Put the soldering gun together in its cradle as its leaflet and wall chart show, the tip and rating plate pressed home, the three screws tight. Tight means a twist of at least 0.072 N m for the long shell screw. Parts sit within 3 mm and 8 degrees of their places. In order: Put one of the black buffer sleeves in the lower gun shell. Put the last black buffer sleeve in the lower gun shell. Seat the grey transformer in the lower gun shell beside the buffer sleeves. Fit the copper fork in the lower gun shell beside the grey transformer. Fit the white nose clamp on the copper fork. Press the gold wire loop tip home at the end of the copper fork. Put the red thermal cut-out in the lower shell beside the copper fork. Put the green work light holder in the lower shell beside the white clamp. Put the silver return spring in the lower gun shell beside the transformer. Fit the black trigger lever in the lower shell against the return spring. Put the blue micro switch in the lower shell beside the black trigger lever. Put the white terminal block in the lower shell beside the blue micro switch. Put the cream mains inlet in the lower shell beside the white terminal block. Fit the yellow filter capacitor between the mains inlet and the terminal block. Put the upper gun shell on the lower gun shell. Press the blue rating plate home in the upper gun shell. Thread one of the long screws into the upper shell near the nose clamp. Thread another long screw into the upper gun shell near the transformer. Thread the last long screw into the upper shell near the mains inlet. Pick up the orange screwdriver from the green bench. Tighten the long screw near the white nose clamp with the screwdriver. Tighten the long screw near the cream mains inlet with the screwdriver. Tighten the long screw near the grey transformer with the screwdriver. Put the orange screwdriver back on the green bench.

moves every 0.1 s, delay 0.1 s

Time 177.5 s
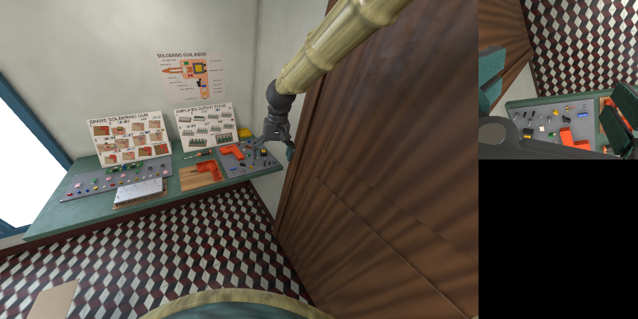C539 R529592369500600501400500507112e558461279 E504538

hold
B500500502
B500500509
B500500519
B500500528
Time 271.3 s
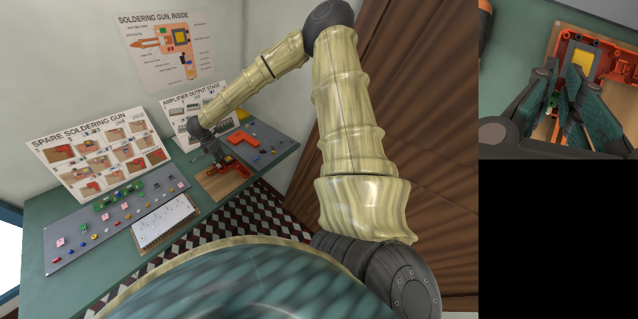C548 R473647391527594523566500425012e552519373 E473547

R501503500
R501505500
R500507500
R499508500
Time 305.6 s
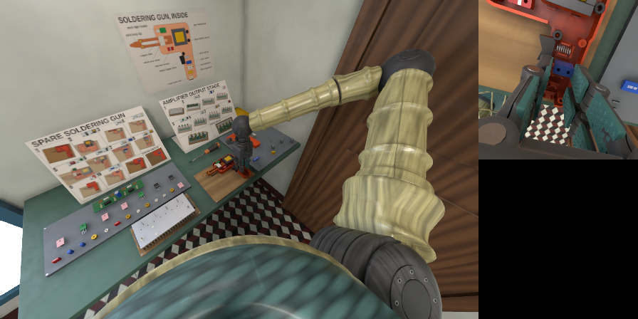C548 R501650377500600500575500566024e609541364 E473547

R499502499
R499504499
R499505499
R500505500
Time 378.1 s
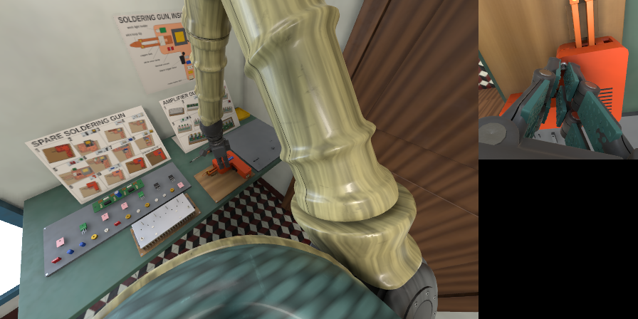C548 R479646375513599501495500600008e490481325 E473547

R500502494499525499500e489504496
R500502496499510499500e494503499
hold
hold
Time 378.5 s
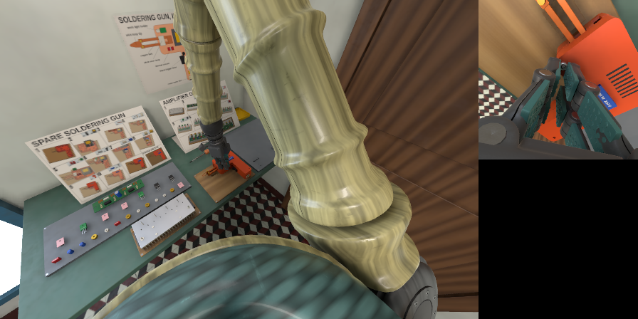C548 R479646374513599497526500597008e487481324 E473547

R500502498499499499514
R500502498499499499508
hold
hold
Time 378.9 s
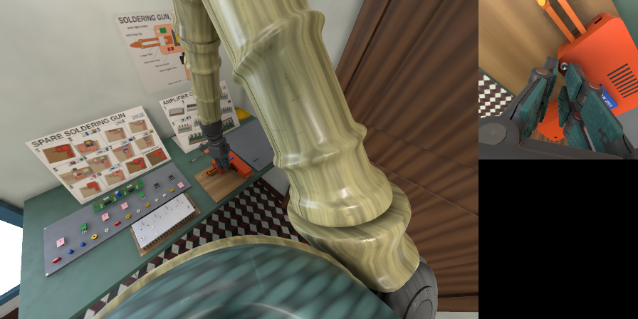C548 R479646374514599497526500597015e487482324 E473547

hold
R501502501499488500500
R501501503499473500500
R500501505499459500500
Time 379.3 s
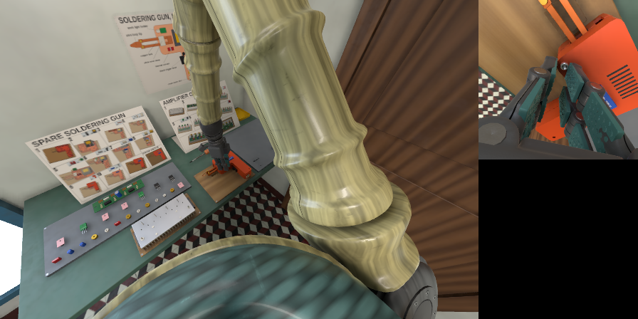C548 R479646374514599498514500599015e489481325 E473547

R498502507499448499500e516497509
R496502507500442500500e521498512
R494502506499440500500e523498513
R493502504499441500500e525499515
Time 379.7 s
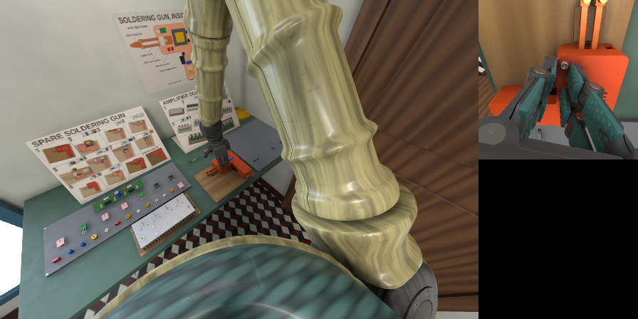C548 R478646377511599508441500581016e498479329 E473547

R492502503500441500500e529500517
R492502501500441500500
R492502499499441500500
R492501498499441500500e550508528
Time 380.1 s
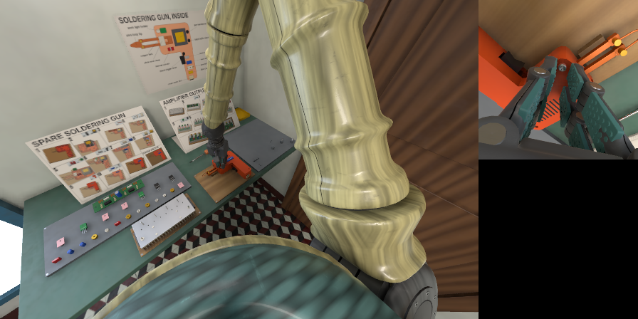C548 R475646378501599514400500504016e513480338 E473547

R492501498500442500500e559514532
R493501497500444501500e565521535
R494501496499446501500e567528535
R495501495499449501500e564533533
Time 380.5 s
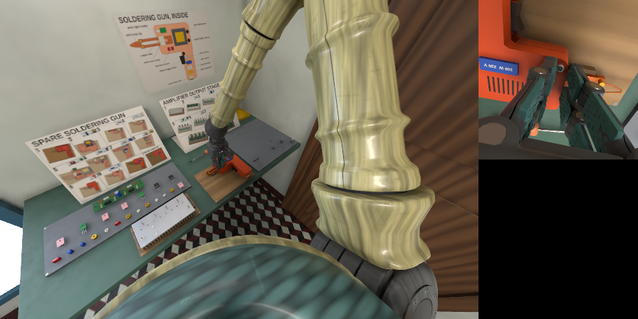C548 R472646377490599509432500426016e540488352 E473547

R496501495500451501500e558536529
R497501494500452501500e551537525
R499501493499452501500e545538522
R501501493499452501500e538536519
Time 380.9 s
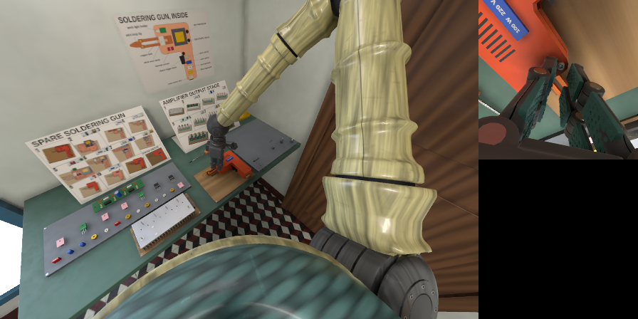C548 R471646374487599500501500400016e562503363 E473547

R502501493499452501500e531535516
R503501493499452501500e524531513
R504501494499451501500e518527510
R504501495499450501500e513524509
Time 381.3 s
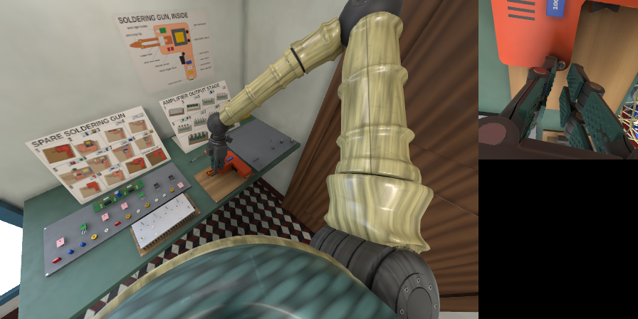C548 R472646371490599490568500426016e573517369 E473547

R505501496499450500500e509522509
R506501497499449500500e505519508
R507501498499448500500e503516507
R507501500500447500500e500513506
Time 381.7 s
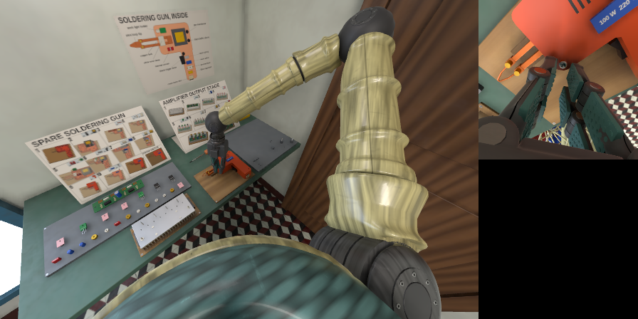C548 R475646370500599486600500495016e576524372 E473547

R507501502500446500500e499510505
R506501504499445500500e498509504
R506501505499445500500e497507503
R504501506499450500500e498506503
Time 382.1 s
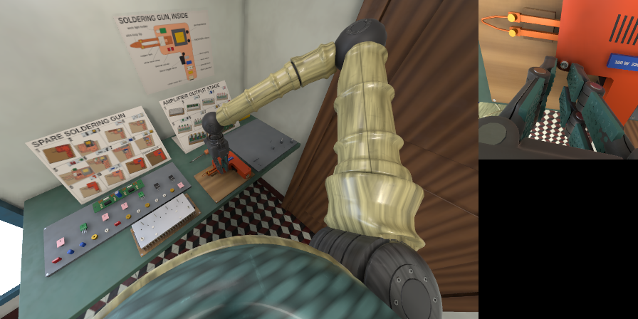C548 R478646371510599490571500570016e575528374 E473547

R502501505500458500484e498504502
R501501503500472500500e498502501
R499501501500488500500
hold
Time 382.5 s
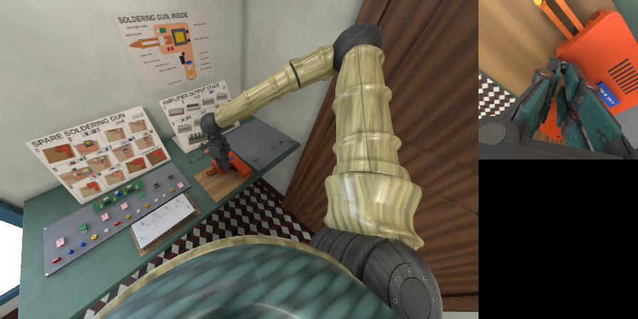C548 R479646373514599496526500597008e575529374 E473547

hold
hold
R497501497499515500500
R496501494499532500500e500499500
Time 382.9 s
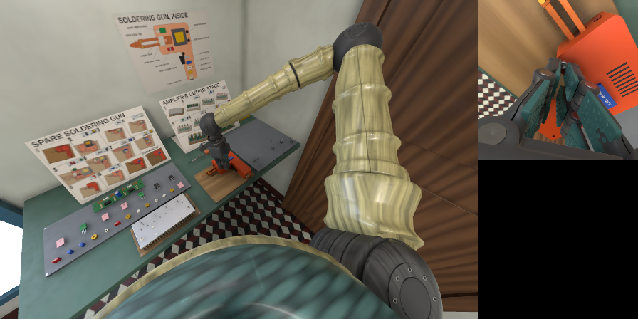C548 R479646373514599495533500594008e575529374 E473547

R494501493500544500500e501498499
R493501493500552500500e502497498
R492501494500556500500e502495497
R491501495500556500500e502493497
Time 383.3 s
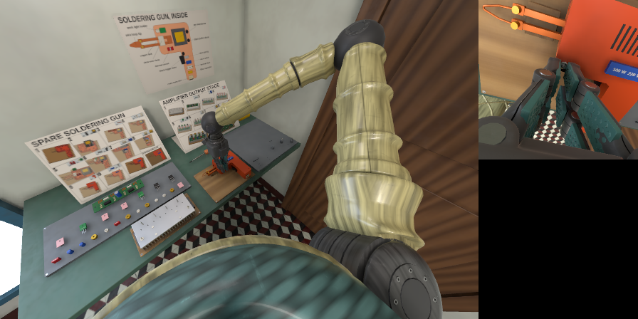C548 R477646371507599487588500547008e575527373 E473547

R491501497500555500500e501490496
R491501498500554500500e499488495
R492501500500553500500e498486494
R492501501500552500500e494483493
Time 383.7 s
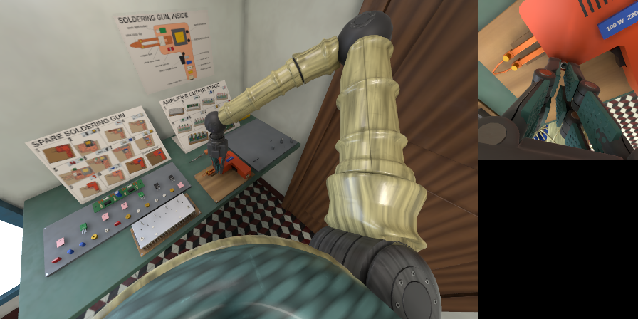C548 R474646370496599486595500470008e575522371 E473547

R493501502500552500500e490479492
R494502503500551499500e487478492
R495502504499549499500e482475491
R497502504499548500500e477472489
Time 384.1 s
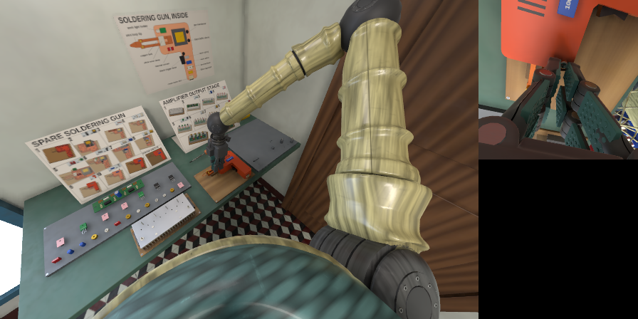C548 R471646373488599493549500413008e570512367 E473547

R498502504499548500500e473470487
R500502504499549499500e466468484
R501502504499549499500e458466481
R502502504499549499500e451465478
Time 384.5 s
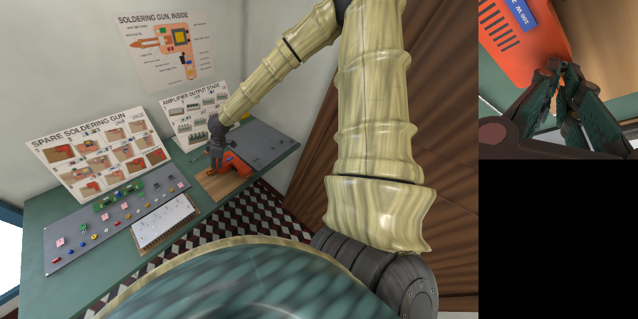C548 R470646376486599503480500402008e556498360 E473547

R504502503499550499500e444466474
R505502502499552499500e439468471
R506502501499555499500e434472468
R507503500499557499500e433479467
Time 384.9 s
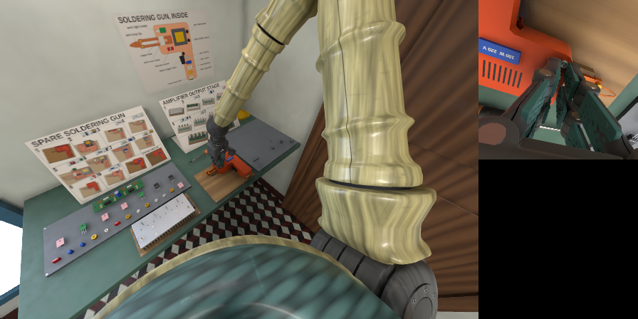C548 R472646379491599511417499444008e531484348 E473547

R508503498500559499500e438485469
R508502496500559499500e445491473
R508502495500560499500e452495476
R507502494500559499500
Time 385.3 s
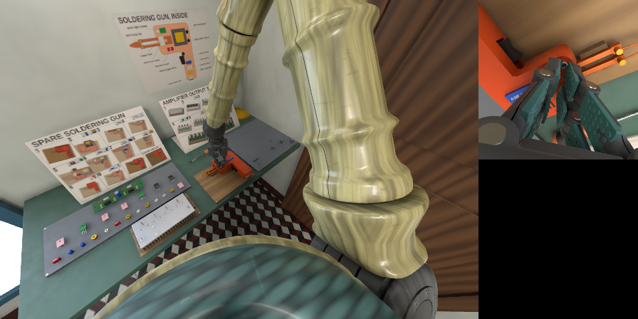C548 R476646379504599513404500528008e509480336 E473547

R507502493500559500500
R506502492500559500500
R504502491500559499500e473504489
R503502490500558498500e476505491
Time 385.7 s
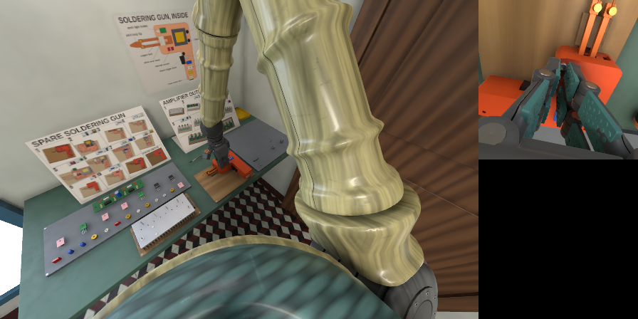C548 R478646376512599505460500592008e497480329 E473547

R502502491499552499500e479506492
R501503492499543499500e484505494
R501502494499528499500
R501502496
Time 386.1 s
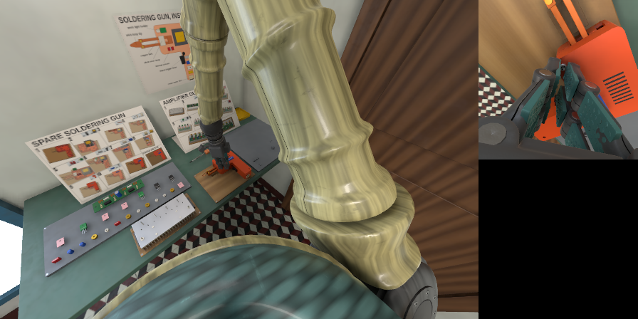C548 R479646374513599497521500598008e491481326 E473547

hold
hold
R501502497500501499514
R501502497500501499506
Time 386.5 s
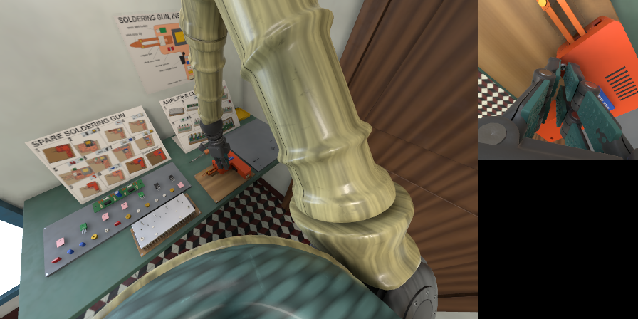C548 R478646374513599497523500597012e490481326 E473547

hold
R501503501499500499500
hold
hold
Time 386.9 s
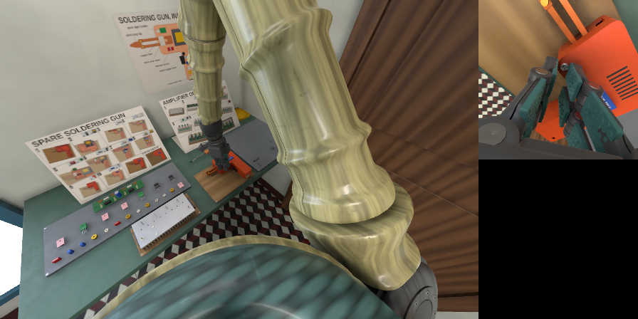C548 R479646374513599497523500597014e490481326 E473547

hold
hold
R501494500
R503486501499499499505
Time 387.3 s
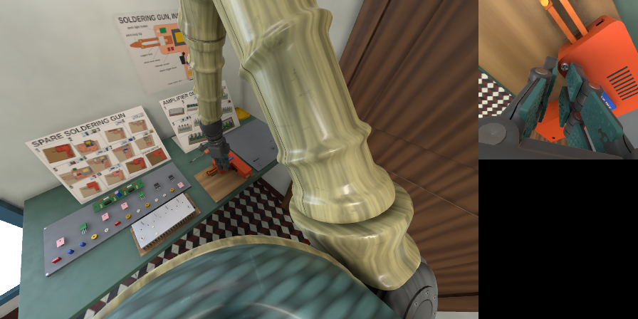C548 R479645373513599496523500597014e490480325 E473547

R512482510500488500500
R523485519500476500500
R531492526499469500500e538494517
R534498529499465500500e543498523
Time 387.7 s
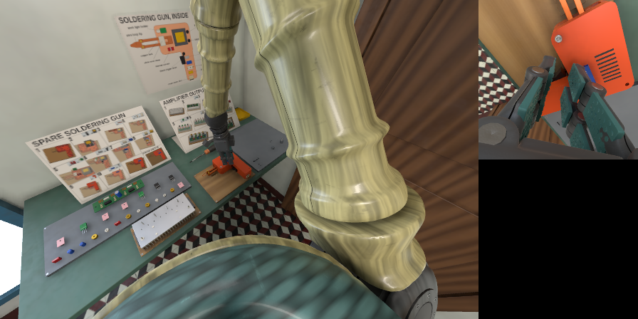C548 R488639381514599500492501600019e502476328 E473547

R535500530500463500500e544500523
R534500529500463500500e546501521
R533499529500463500500e549503519
R534500529500463500500e552504518
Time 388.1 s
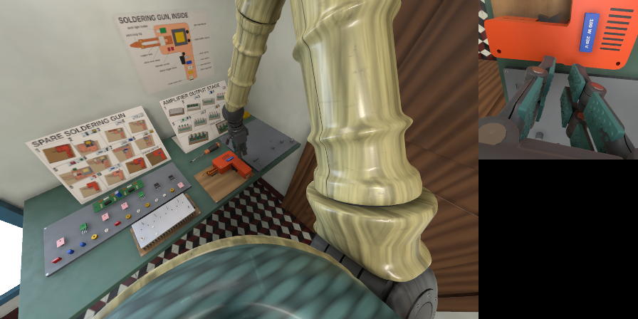C548 R503639394511599507440501580019e524477338 E473547

R533500529501463500500e556506517
R532500528501463500500e562509516
R532499527500463500500e566512514
R532499527500463500500e571516511
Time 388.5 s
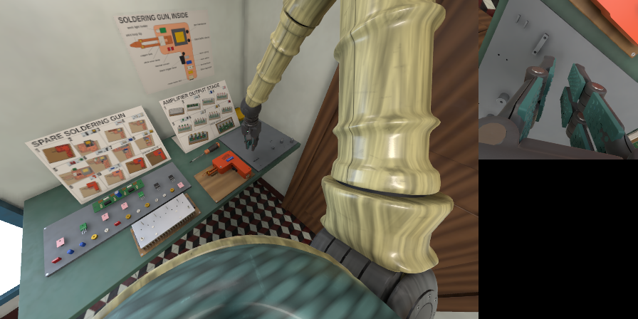C548 R517639406506599512406501534019e552481346 E473547

R532500526500463501500e574522509
R532500525500463501500e576527506
R531500525500463500500e576533503
R531499525501463500500e573538500
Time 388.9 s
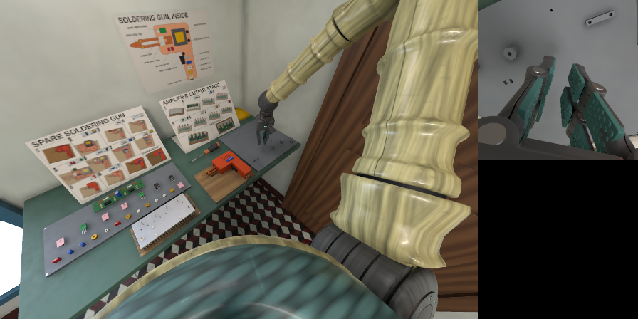C548 R531639418497599512402500478019e586494349 E473547

R532499524501463500500e568540497
R532499523500463500500e561542496
R532501522500463500500e553544496
R532502522500464500500e544542496
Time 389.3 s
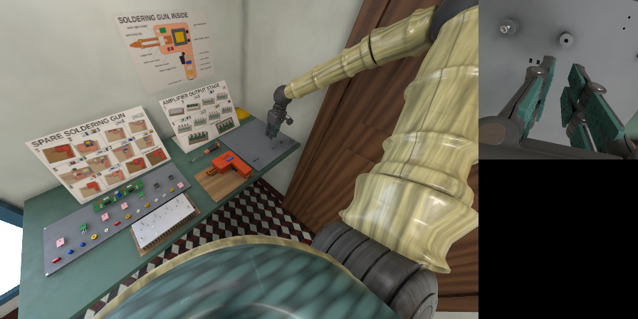C548 R546639428490599509430500429019e614513347 E473547

R528505519500469500500e532536498
R522508514500475500500e521529500
R512511508501485500500
R504511502
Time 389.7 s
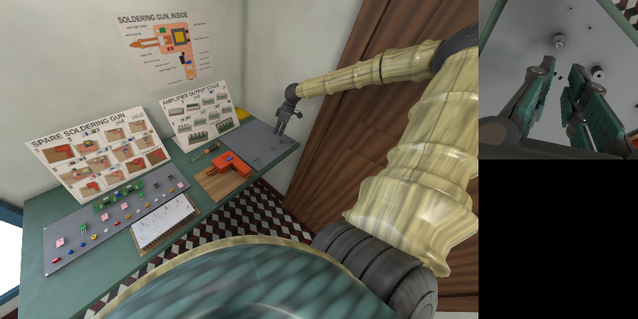C548 R556643435487599504460499408019e623526347 E473547

R499506499501499500500
R498501499
hold
hold
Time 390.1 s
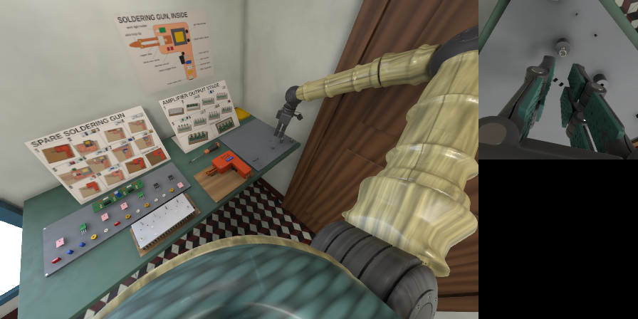C548 R556645435487599505461500408019e624526348 E473547

hold
hold
hold
R503503499
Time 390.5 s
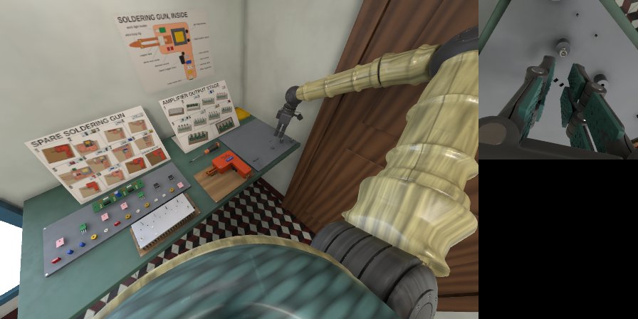C548 R556645435487599505461500408019e624526348 E473547

R506508499500499500500
R505512499
R502511500
R500506500
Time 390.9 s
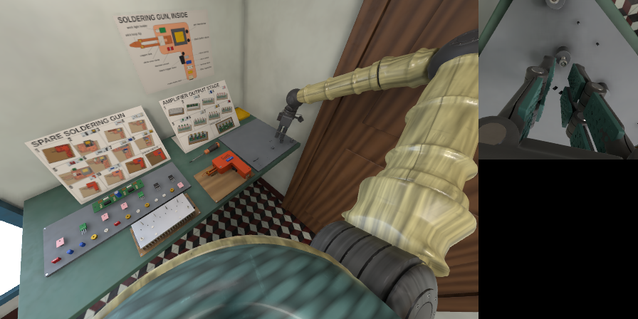C548 R558649435487599505462499408019e624529348 E473547

R499501499
hold
R500499499500500500488
hold
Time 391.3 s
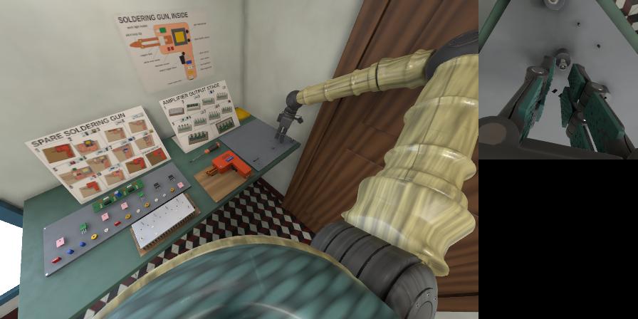C548 R558650435487599505462500407018e624529349 E473547

hold
R499499500
hold
R499499500500500499497
hold
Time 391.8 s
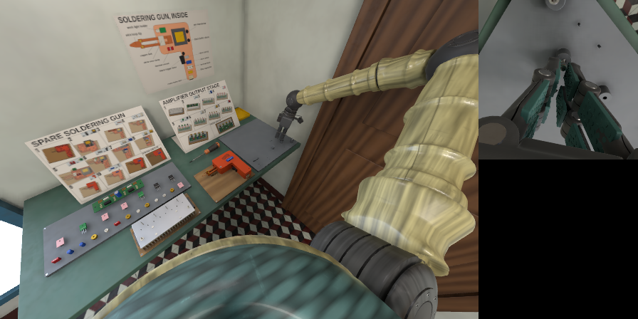C548 R558650435487599505462500408008e624528349 E473547

hold
R500491499
R500482499
R499472499e508493490
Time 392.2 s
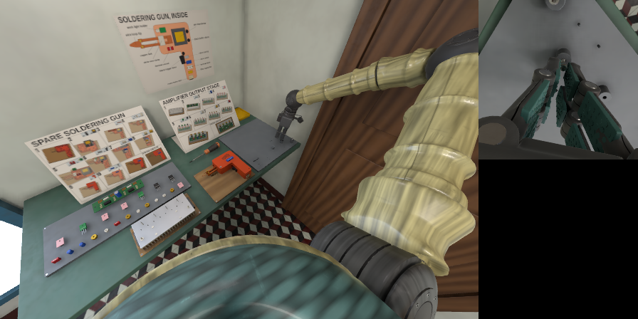C548 R558647435488599505462500408008e624527347 E473547

R497467498500498500500
R487467493500486500500
R476471487500473500500
R469482483500466500500e498502502
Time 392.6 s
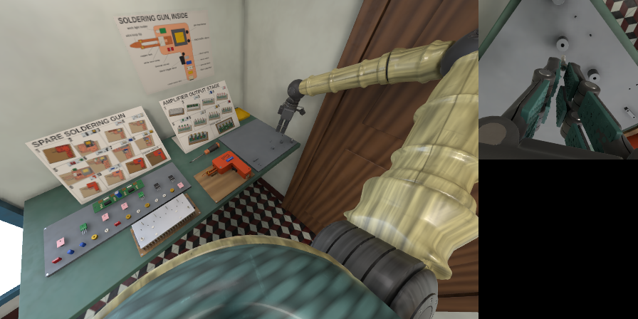C548 R554634433487599504476500403008e626524344 E473547

R467493482500464500500e494506508
R467500482499463500500e491506511
R468500482499462500500e488504513
R468500482500462500500e487502513
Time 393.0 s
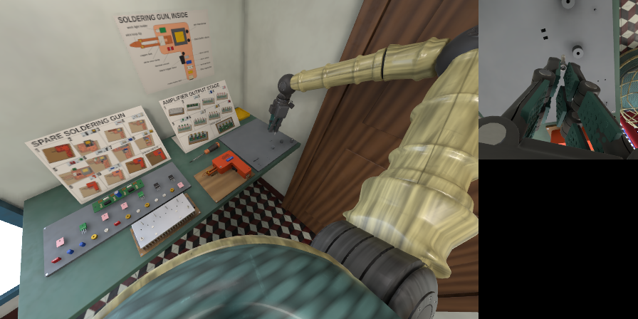C548 R540631425487599496531500405008e623525348 E473547

R468499482500462501500e485501513
R470499483499462500500e484501513
R470500484500463500500
R470500484500463501500
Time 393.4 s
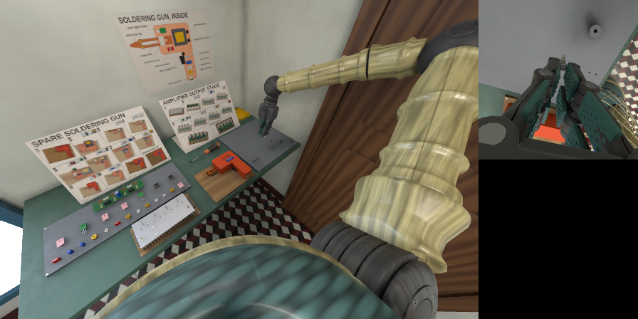C548 R527631418492599489578499438008e615525354 E473547

R471500484499462501500
R471499485499462500500e479501514
R471500485500463500500
R471500486500463500500
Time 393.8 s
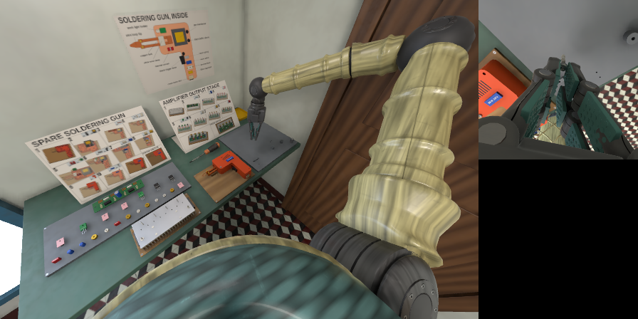C548 R514631411499599486600500491008e606525360 E473547

R471499487500462500500
R470499487500462500500e476499512
R470500488499463500500e477501512
R471501489499463501500e476500511
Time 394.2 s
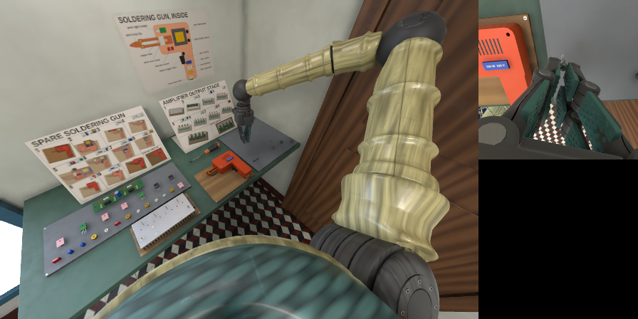C548 R502631405507599488588499547008e594524365 E473547

R471502490500464501500e476500510
R475507491500469500500e477502510
R480513492500476500500e480505510
R489515496500486500500e488506507
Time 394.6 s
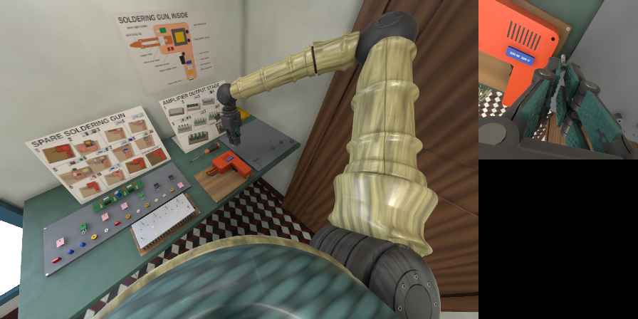C548 R490633401512599493555500584008e584524370 E473547

R497514499
R500508500500500501500
hold
R500500499
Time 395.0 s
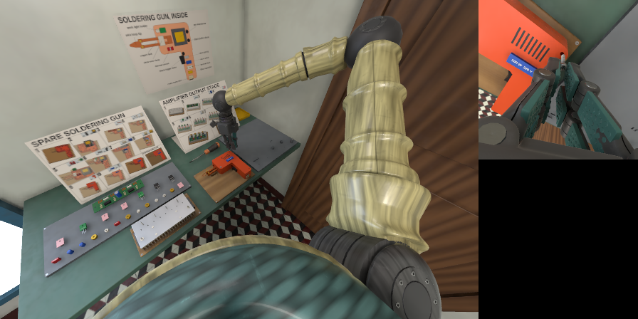C548 R488638401512599493548500588008e582526371 E473547

hold
hold
R500500499
R499500499500500501500
R499502499
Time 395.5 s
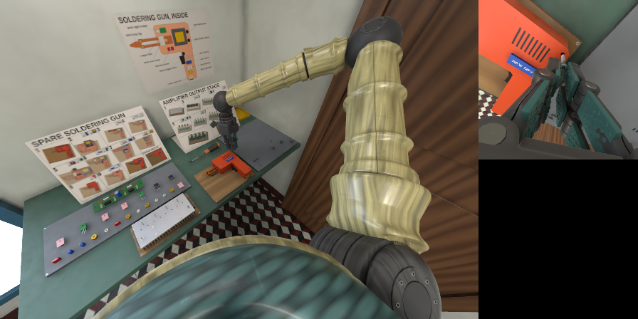C548 R488638400512599493548500588008e583526371 E473547

R500503499
R500504500
R500504500
hold
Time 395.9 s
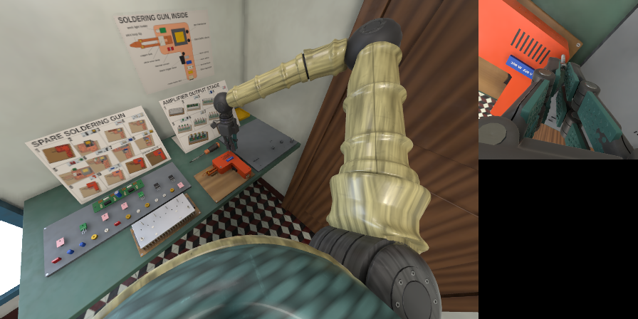C548 R488640400511599493548500588008e583527371 E473547

hold
hold
R499506499
R499513499
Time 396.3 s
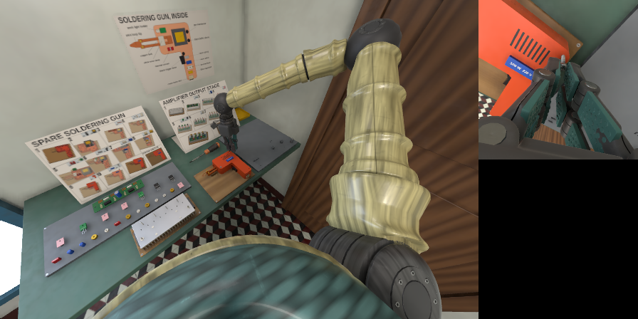C548 R488641400511599493548500588008e582527372 E473547

R500514500
R500511500
hold
R500501500500500500504
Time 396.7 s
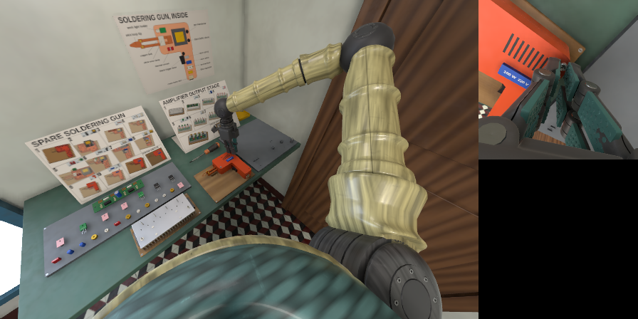C548 R488646400511599493548501588008e581529372 E473547

R500500500
hold
hold
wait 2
R499500498500514499500e499500500
